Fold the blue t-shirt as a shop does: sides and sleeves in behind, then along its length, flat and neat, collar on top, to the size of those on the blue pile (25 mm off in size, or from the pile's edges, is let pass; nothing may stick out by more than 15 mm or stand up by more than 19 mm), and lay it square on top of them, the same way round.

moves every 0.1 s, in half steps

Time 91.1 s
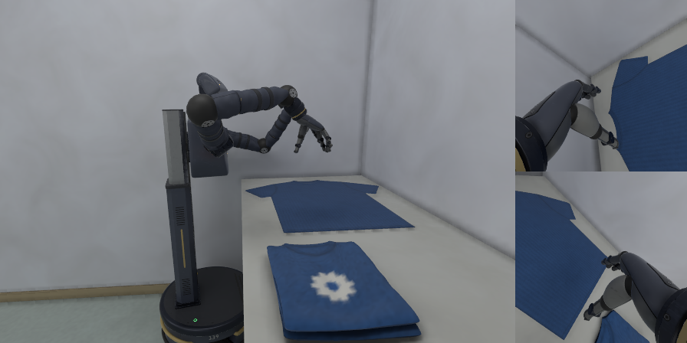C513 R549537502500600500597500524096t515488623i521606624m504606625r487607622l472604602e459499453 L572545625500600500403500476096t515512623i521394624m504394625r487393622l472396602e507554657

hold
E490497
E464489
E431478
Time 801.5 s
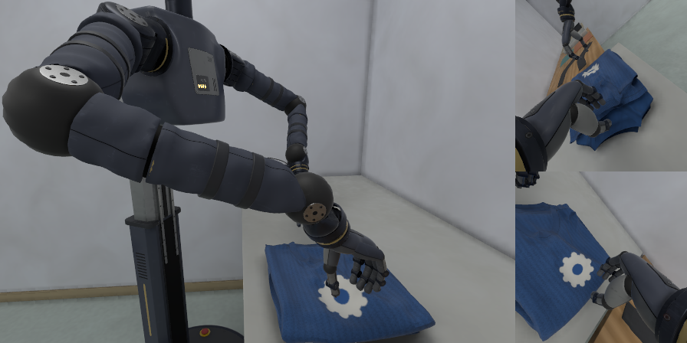C513 R538576357503600504587496549035t515522624i521572625m504571625r487572621l473574609e446498324 L528581439501599486494514599032t515477625i521430625m504430625r487430621l472427609e538497539

R478500498500468496500 L465502492
R476502499501468497500 L466502494
R476500499503470497500 L467502493
R474500499502470495500 L467502493
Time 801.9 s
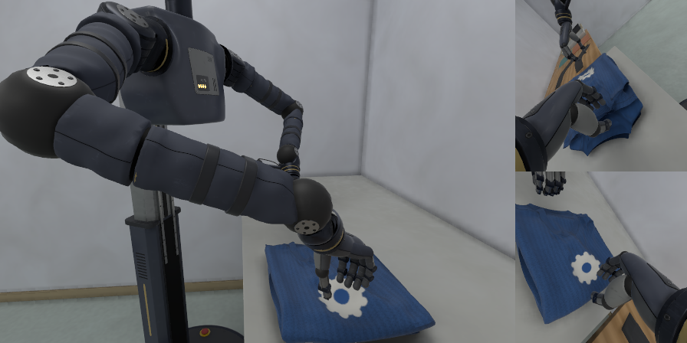C513 R533577357505600506573493568035t515522624i521572625m504571625r487572621l473574609e444499324 L521582438501599486494514599032t515477625i521430625m504430625r487430621l472427609e535502539

R475500497502468495500 L470502494
R475502497503468497500 L472502494
R476504499506470498500 L474504493
R476506499507470497500 L474506493
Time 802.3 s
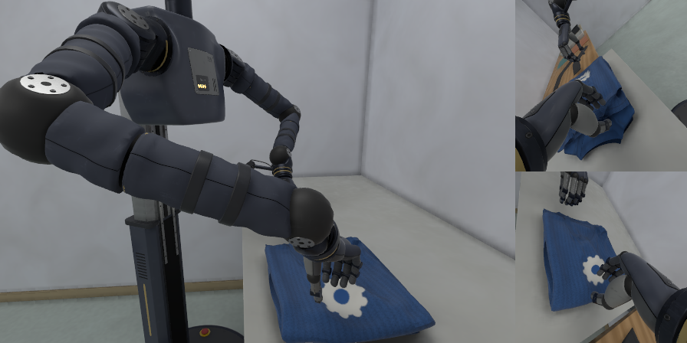C513 R527577356506599510555488583035t515522624i521572625m504571625r487572621l473574609e442501324 L515582436501599486494514599032t515477625i521430625m504430625r487430621l472427609e533506539

R476508499507470497500 L476506494
R473508497507470497500 L476506494
R473510496507470497500 L477508496
R473514496506468498500 L479506495
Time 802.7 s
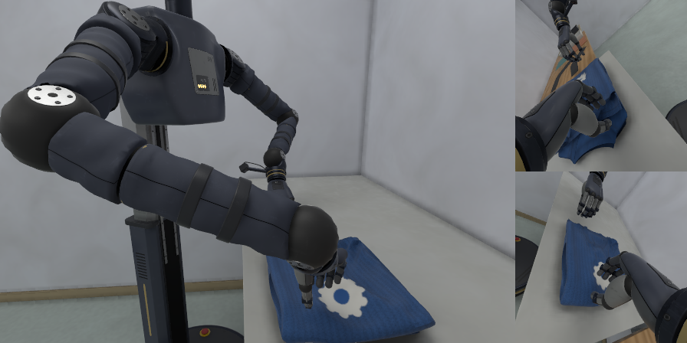C513 R522579356505598517535482592035t515522624i521572625m504571625r487572621l473574609e443503326 L510584435501599486494514599032t515477625i521430625m504430625r487430621l472427609e530510538

R475514497506468498500e518506508 L481506495
R475514497506470498500e516504507 L483506494
R473514497507470497500e518508508 L483508496
R474514499508472499500 L486506497
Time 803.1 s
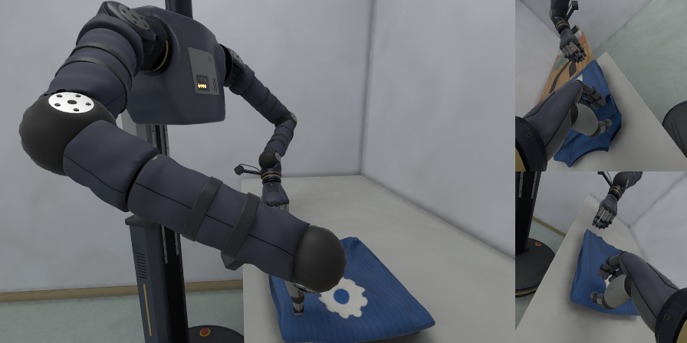C513 R516582356503597523512477596035t515522624i521572625m504571625r487572621l473574609e446505328 L506585434501599486494514599032t515477625i521430625m504430625r487430621l472427609e528513537

R484508498504484500500 L490502497
R496502500500494500500
L500500500
R500500500
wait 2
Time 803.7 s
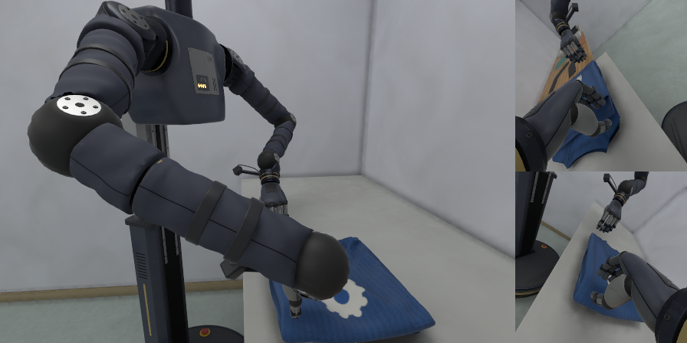C513 R515583356502597524507476597035t515522624i521572625m504571625r487572621l473574609e447506328 L506585434501599486494514599032t515477625i521430625m504430625r487430621l472427609e528514537

hold
R498500501
hold
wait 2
R499506496503500501500 L502500499500498500500t500498500r500504500l500504500
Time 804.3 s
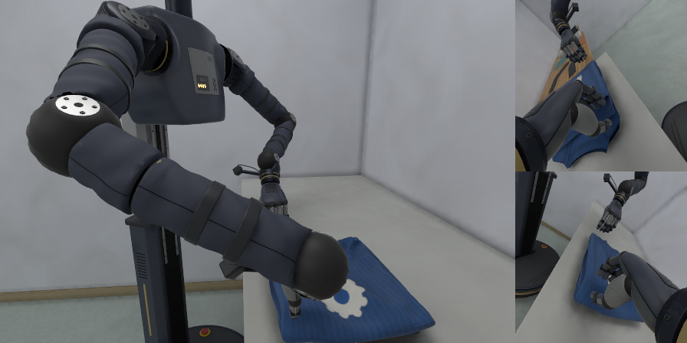C513 R514583356502597524508476597035t515522624i521572625m504571625r487572621l473574609e447505328 L506585434501599486494514599032t515477625i521430625m504430625r487430621l472427609e528514537

R497512493504500500500 L502502499500496500500t500489498i500505499m500502499
R495514493504500500500 L501504497500492500500t500497500i500503500m500503500r500502500
R495516491506500500500 L502504495500490500500t500492498i500504499r500501500
R495518491506500500500 L502508495500490500500t502481494i500510498m500506499
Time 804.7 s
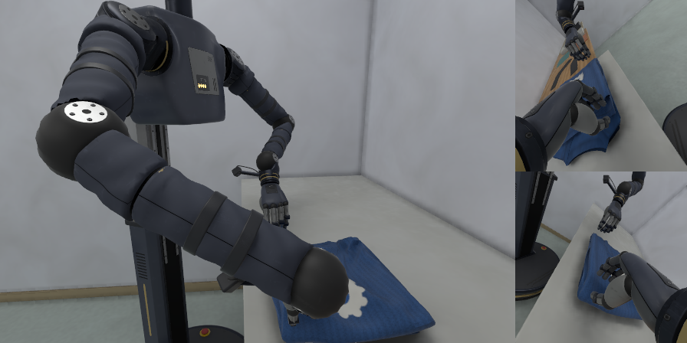C513 R513585354502596527508473596035t515522624i521572625m504571625r487572621l473574609e449508330 L506586433501599486490514599023t515471624i521433625m504432625r487433621l472431609e526516537

R496522491506500500500 L503512497500490500500t500498500i500501500m500501500e490512497
R497524493506500500500 L501514497500490500500t501493498i500504499m500503499
R499524496508500499500 L500516496500490500500t499513504i500495502m500499501
R499522498 L502516495500490500500
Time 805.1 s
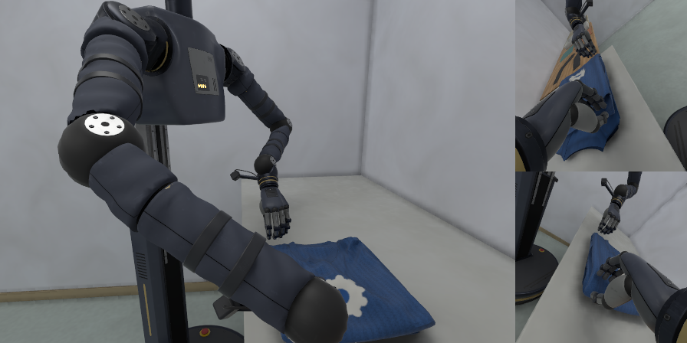C513 R513591353502594533508467594035t515522624i521572625m504571625r487572621l473574609e452511333 L507589432502599487481513597011t516462622i521438624m504436624r487433621l472431609e523519536

R497522499502500499500 L503518497500490500500t499510502
R498520501 L501520497i500499500
R500518500 L501524497
R500516500 L501522497
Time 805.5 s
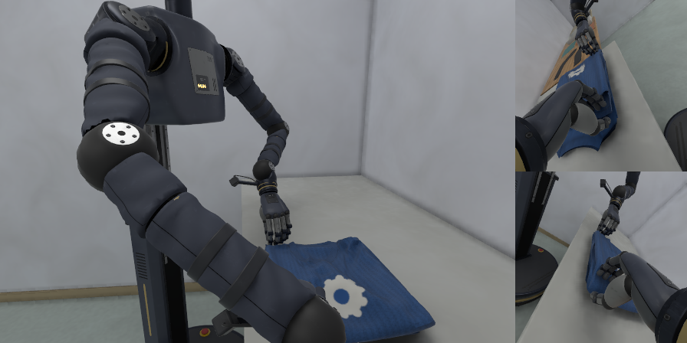C513 R512595353503594534508466594035t515522624i521572625m504571625r487572621l473574609e455514336 L507594432503599487477513596023t515472624i521434625m504435625r487433621l472431609e520522535

R500514500 L502520499
R500508500
R500504500
L500504500
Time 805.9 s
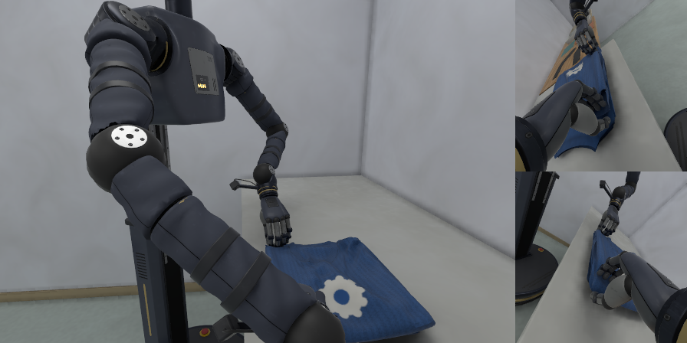C513 R513597353503594534507466594035t515522624i521572625m504572625r487572621l473574609e456514338 L507596432503599487477513596022t515471624i521434625m504435625r487433621l472431609e519523535

Ri500499501
Rt500504500i500497500m500496500r500496500l500496500 L500502500t500497501i500504500m500504500r500503500l500505500
R501502502t500505500i500495500m500495500r500495500 Li500505500m500505500r500504500l501506500
Ri500494500r500495500l500495500 L501502497t500496500i500505500m500505500r500504500l501506500
R501502502t500504500i500495500m500495500r500495500l500495500 Lt500494500i500505500m500505500r500504500l500506500
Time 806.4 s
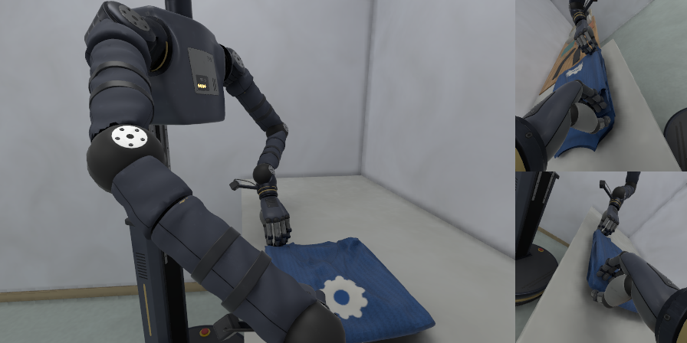C513 R513597353503594534507466594028t515526624i521568626m504569625r487567621l473570609e456514338 L507596432503599487477513596016t515469625i521439625m504439625r487437621l473437609e519523534

R501502502t500504500i500494500m500495500r500495500l500495500 L502502495t500494500i500505500m500505500r500504500l500506500
R499502503t500504500i500494500m500495500r500495500l500495500 L502500495t500495500i500506500m500505500r500504500l500506500
R499502503t500504500i500493500m500494500r500495500l500495500 L502500495t500494500i500506500m500506500r500504500l500506500
R499502503t500504500i500492499m500494500r500495500l500494500 Lt500494500i500506500m500506500r500504500l500506500
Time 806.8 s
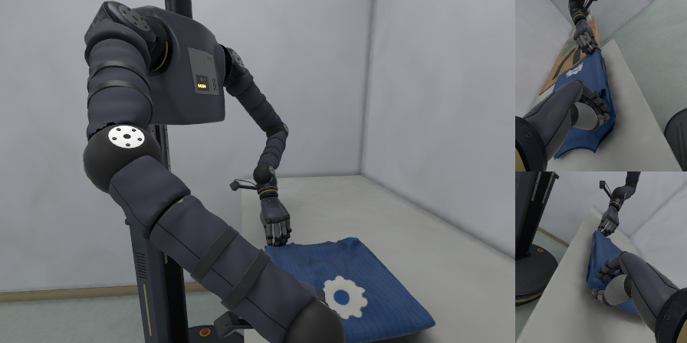C513 R513596354503594534507466594020t515529625i521563626m504565626r487561622l472563609e455514337 L507596431503599487477513596003t515463625i521445626m504445626r487442621l472445610e519523534

R499502503t500505500i500491499m500494499r500495500l500494500 L500500496t500494499i500506499m500506499r500505500l500506500
R501502502t501506500i500492499m500498499r500495500l500494500 L500502496t500492499i500507498m500507499r500505500
R501504502t501507499i500492499r500494500l500494500 Lt500493499i500505498m500504499r500505500
R501504502t501509499i500492499r500494500l500494500 L501502497t502482493i499511496m501505497r500506500
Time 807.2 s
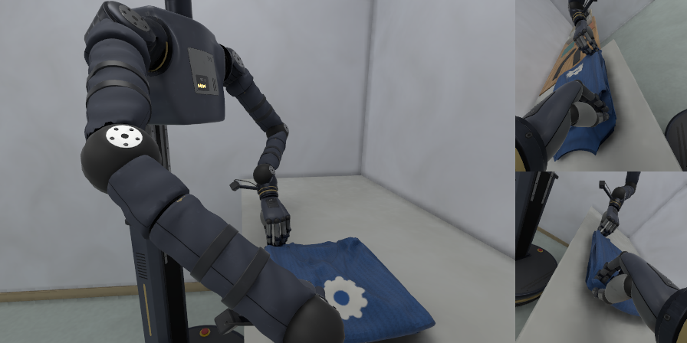C513 R513596355503594534507466594014t514531625i522557627m504562625r487556622l472555610e455514337 L507596430503599487477514596000t514462626i521449626m504450626r487448621l472451610e520523533

Rt501510497i499493497m500498499r500496499l500499500 Lt504468485i498517493m501509495
Rt503525491i498486494m500494498 Lt506458477i497523489m501512493
Rt505537483i498479491m500490497r500497499l501500500 Lt506463479m501511494
Rt506538481i498478490m500490497
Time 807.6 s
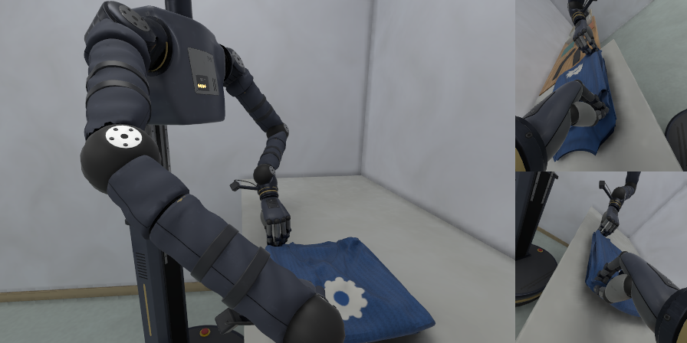C513 R513596355503594534507466594005t513537624i520555626m504558624r487554622l472554610e455514337 L508596430503599487477513596000t513453623i521450626m505452625r487453621l472451610e520523533

Rt507536481 Lt506468481
Rt507537481i499477489m501493497r501496499l500499500
R498504501i497477489m501492496r502493497l500499500
Rt506538480i497476489
